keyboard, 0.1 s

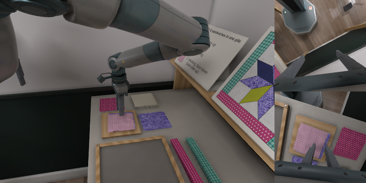R -80 548 737, 0 100 -1, -33 1 95, 37. L -604 405 767, 0 100 0, -99 0 15, 128. Base. Camera 598, 1 51 86, 100 -1 0

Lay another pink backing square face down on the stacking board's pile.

R> f4 e3 z3
